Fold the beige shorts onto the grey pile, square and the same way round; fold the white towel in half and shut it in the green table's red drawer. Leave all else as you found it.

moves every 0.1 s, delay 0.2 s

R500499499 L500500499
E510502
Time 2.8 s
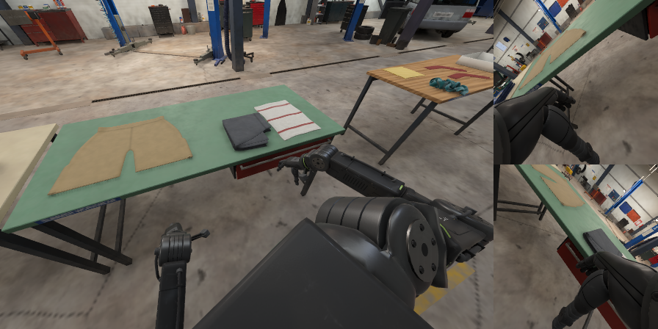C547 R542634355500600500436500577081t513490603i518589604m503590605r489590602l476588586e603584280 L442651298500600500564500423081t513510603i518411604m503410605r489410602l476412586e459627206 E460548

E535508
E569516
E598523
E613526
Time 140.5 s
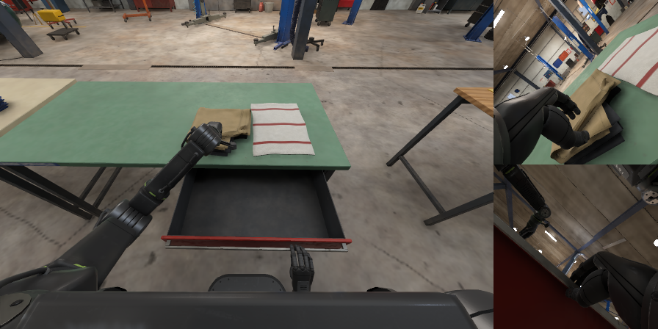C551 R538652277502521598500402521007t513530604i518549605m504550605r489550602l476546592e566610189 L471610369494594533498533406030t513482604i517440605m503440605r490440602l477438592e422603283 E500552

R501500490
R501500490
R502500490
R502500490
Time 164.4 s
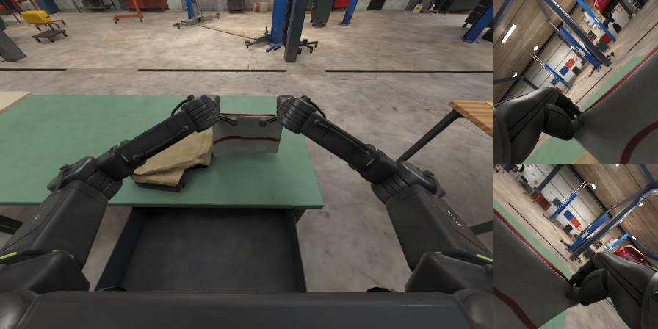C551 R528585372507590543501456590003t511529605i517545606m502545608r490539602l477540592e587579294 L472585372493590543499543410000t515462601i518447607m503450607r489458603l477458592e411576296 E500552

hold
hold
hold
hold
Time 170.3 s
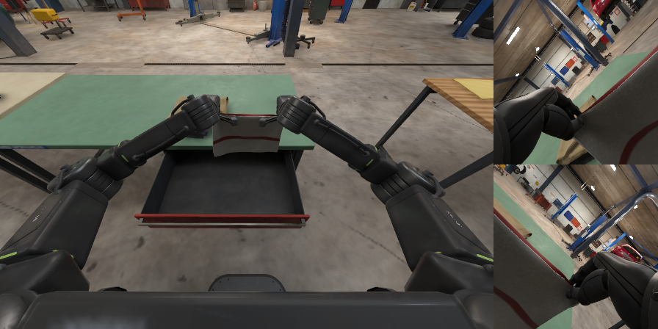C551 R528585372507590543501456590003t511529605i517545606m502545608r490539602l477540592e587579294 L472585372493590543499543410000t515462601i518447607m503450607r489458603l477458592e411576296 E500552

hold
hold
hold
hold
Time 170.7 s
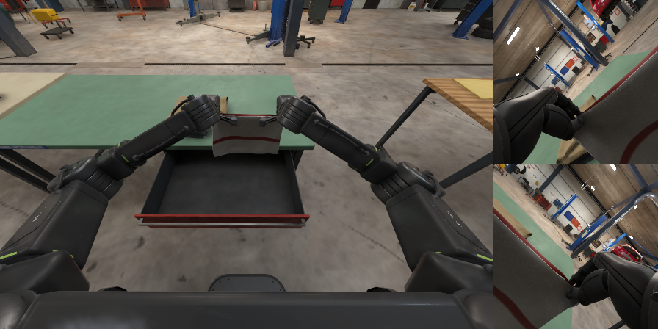C551 R528585372507590543501456590003t511529605i517545606m502545608r490539602l477540592e587579294 L472585372493590543499543410000t516462601i518447607m503450607r489458603l477458592e411576296 E500552

hold
hold
hold
hold
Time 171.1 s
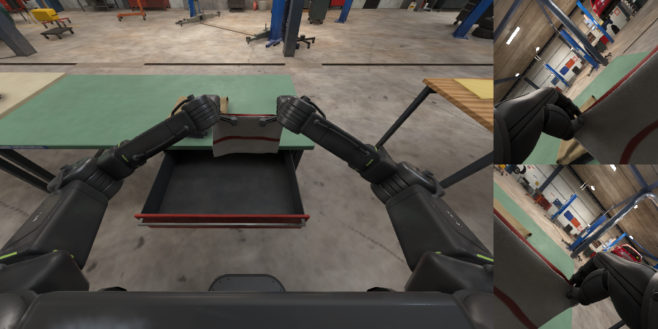C551 R528585372507590543501456590003t511529605i517545606m502545608r490539602l477540592e587579294 L472585372493590543499543410000t516462601i518447607m503450607r489458603l477458592e411576296 E500552

hold
hold
hold
hold
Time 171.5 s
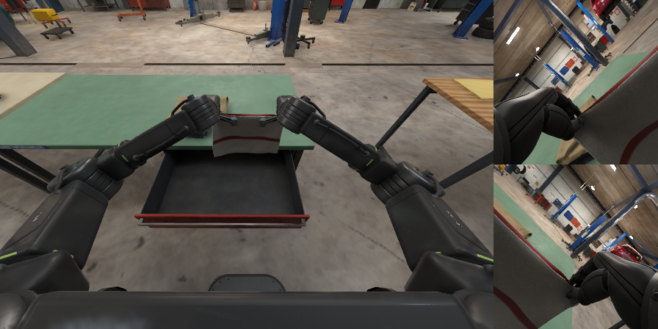C551 R528585372507590543501456590003t511529605i517545606m502545608r490539602l477540592e587579294 L472585372493590543499543410000t516462601i518447607m503450607r489458603l477458592e411576296 E500552

hold
hold
hold
hold
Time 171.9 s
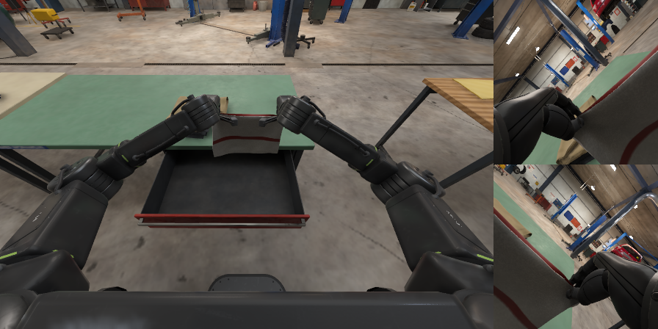C551 R528585372507590543501456590003t511529605i517545606m502545608r490539602l477540592e587579294 L472585372493590543499543410000t516462601i518447607m503450607r489458603l477458592e411576296 E500552

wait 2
R500503497 L500503497
R500507496 L500507496
R500513493 L500513493
R500518490 L500518490
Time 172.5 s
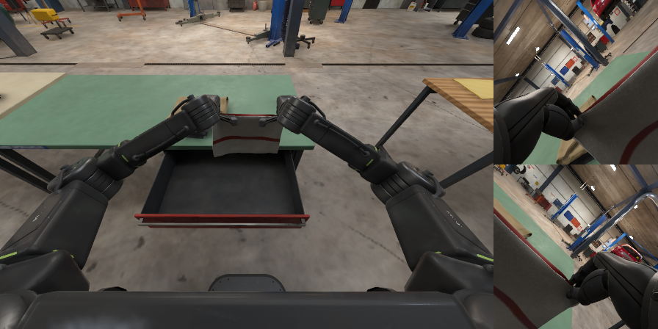C551 R528586372507590543501456590003t511529605i517545606m502545608r490539602l477540592e587579294 L472586372493590543499543410000t516462601i518447607m503450607r489458603l477458592e411577296 E500552

R500523487 L499523487
R499526484 L499527484
R500528483 L499528482
R499528481 L499529480
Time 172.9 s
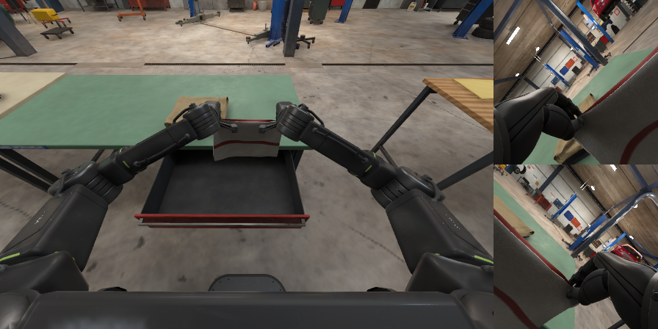C551 R528592369507590544501456590003t511529605i517545606m502545608r490539602l477540592e589583291 L472591369493590543499543410000t516462601i518447607m503450607r489458603l477458592e409580293 E500552

R500527480 L500528479501499500500
R500526479500499500500 L500527479e494512488
R500525479 L500525478
R500525478 L500524477
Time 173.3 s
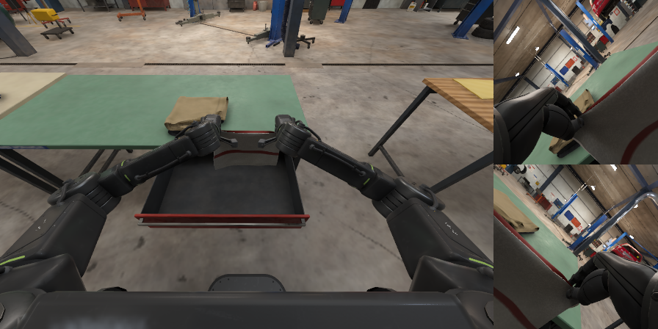C551 R528600364507590544501456590003t511529605i517545606m502545608r490539602l477540592e591587287 L472600364493590543500543410000t515462601i518447607m503450607r489458603l477458592e408585289 E500552

R499524477e507509488 L500523476
R500522476 L501523475e504535475
R500521474 L500521474e512549465
R500520473e503516483 L499521473499500500500e514551460
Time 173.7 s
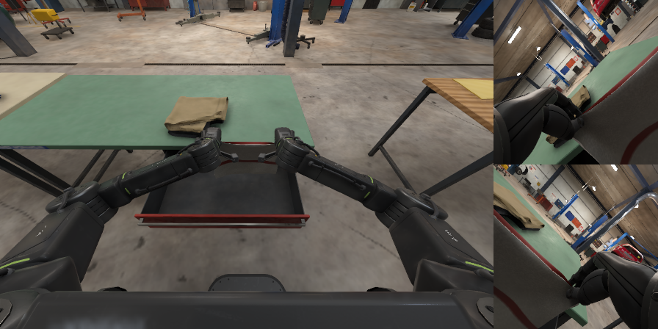C551 R528608357507590544500456590003t511529605i517545606m502545608r490539602l477540592e593591282 L472608357493590544500544410000t515462601i518447607m503450607r489458603l477458592e406590285 E500552

R499520471499500500500e496531472 L498520472e512543461
R500519470e492538465 L499520471e509533464
R500518469e490539461 L499518470e507528465
R501517469e491534462 L499517469499499500500e506524466
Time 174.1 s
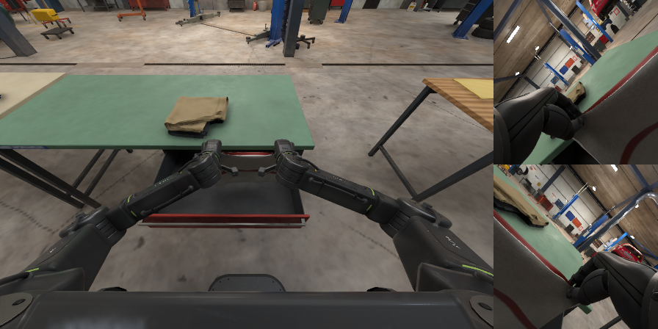C551 R528614350507590544500456590003t511529605i517545606m502545608r490539602l477540592e594594278 L472614350494590543499543410000t515462601i518447607m503450607r489458603l477458592e409601275 E500552

R501515468e492529462 L499515468e506522466
R501513467499500499500e492526462 L500513467e506520465
R500511464e491525459 L500511464e507520462
R500509462e490524456 L500509461e507519459
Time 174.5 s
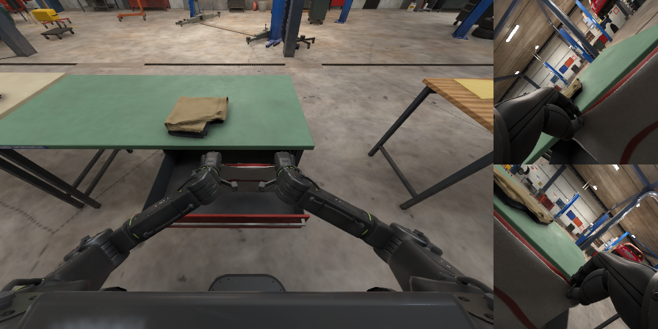C551 R528620340506590543500457590003t511529605i517545606m502545608r490539602l477540592e591608263 L472620340493590542500542409000t515462601i518447607m503450607r489458603l477458592e411611262 E500552

R500508459499501500500e491521454 L500508459e507517456
R500507458e492517454 L500507458499500500500e509516454
R500507460e493514455 L500507461e510514453
R500507465e492512457 L500507465e511512455
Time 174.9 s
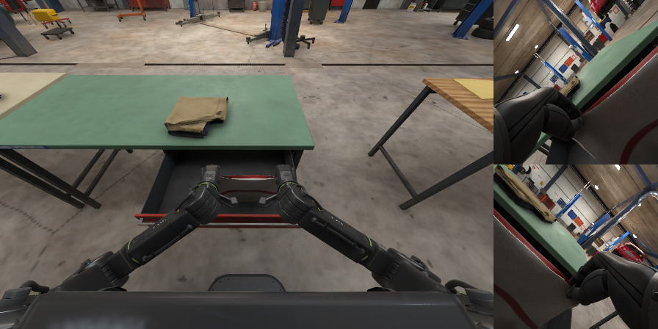C551 R528623328507591542500458591003t511529605i517545606m502545608r490539602l477540592e588615250 L472623328493591542500542409000t515462601i518447607m503450607r489458603l477458592e413617249 E500552

R500509473499500500500e492509464 L500509473499500501500e510508462
R501512483e492507471 L500512482498500501500e509506470
R500517496497500500500e489507480 L499517496497499501500e512506480
R500521508496500500500e484508488 L500521508496499500500e517507488
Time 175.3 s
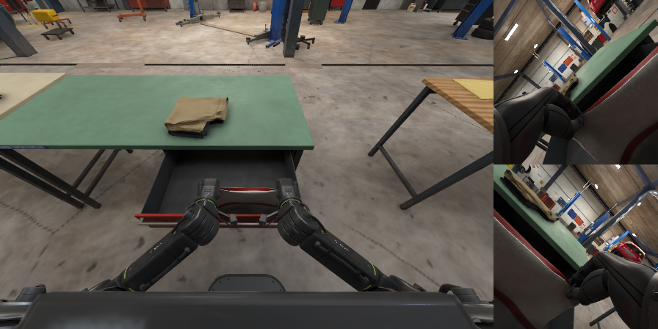C551 R528626318507591541500459591003t511529605i517545606m502545608r490539602l477540592e586618238 L472626318494591541500541409000t515462601i518447607m503450607r489458603l477458592e416620237 E500552

R500519518495500500500m503483491e479509496 L500519518495499500500e522508496
R500514524494500500500e476510503 L500514524494500500500e526509503
R500509529494500500500e474510511 L500509529494500500500e528509511
R500506532494500500500t507542475e477507520 L500505532494500500500e529508517
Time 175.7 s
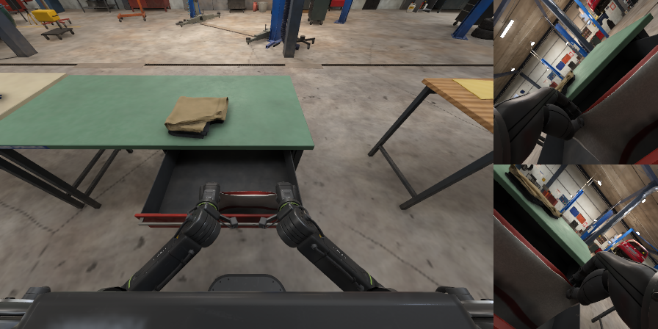C551 R528632320507593537500463593003t511529605i517545606m502545608r490539602l477540592e580620236 L472632320493593537500537407001t515462601i518447607m503450607r489458603l477458592e422622234 E500552

R500504535494500500500 L500504535494500500500e524505524
R500503536494500500500 L500503536494500500500
R500504535495500500500 L500504535494500500500
R500505533495500500500 L500506534495500500500
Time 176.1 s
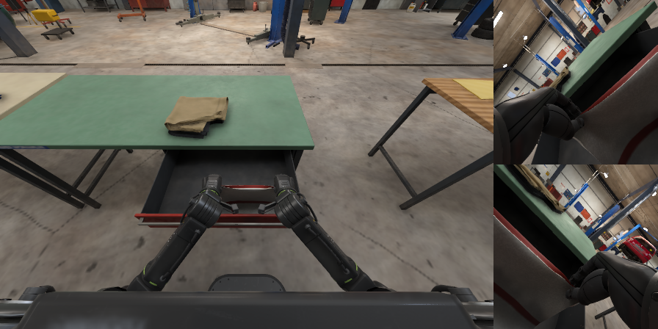C551 R528634330507595530500470595003t511529605i517544606m502544608r490539602l477540592e574622243 L472634330493595530500530405001t515462601i518448607m503450607r489458603l477458592e430624241 E500552

R500508532494500500500 L500508532495500500500
R500510531494500500500 L500511530494500500500e502494532
R500513530494500500500 L500513529494500500500e501493531
R500516528494500500500 L499516528494500499500
